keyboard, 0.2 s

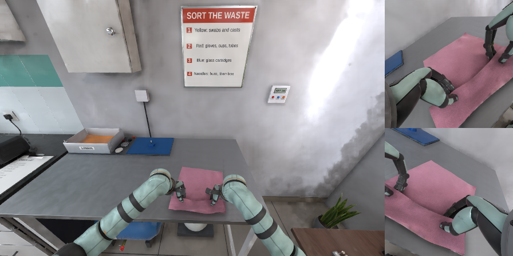R 89 574 336, -34 92 -18, 17 25 95, 8, tips 13 30 104, 18 50 105, 4 50 105. L -45 575 352, 26 94 -24, -17 -20 -97, 9, tips 13 -29 104, 18 -50 104, 3 -50 105. Base. Head 1 27. Camera 598, 0 50 87, 100 0 0

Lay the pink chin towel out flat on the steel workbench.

R> d1 r1 w2 k2 z7 thumb 0 -3 0 index 0 3 0 middle 0 3 0 L> r1 w1 k1 z8 thumb 0 3 0 index 0 -2 1 middle 0 -3 0
